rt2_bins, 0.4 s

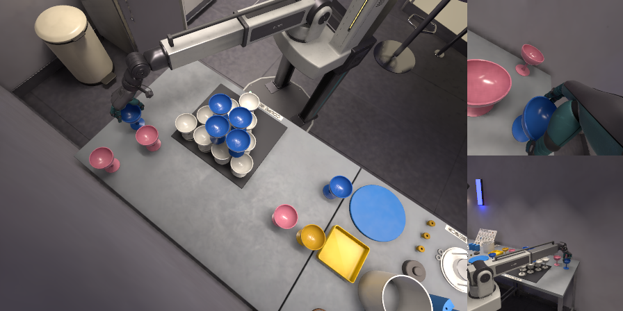R 921 -7 97, 0 0 -100, 100 3 0, 84, tips 15 -1 122, 24 99 121, 6 96 123, -8 31 78, -18 32 70. Base. Camera 859 621 981, -22 -27 -94, -85 52 5

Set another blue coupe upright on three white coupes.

0 124 131 155 128 128 137 70 128 131 127 128 127 128 128 127 127 128 127 124 129 127 123 128 128 128
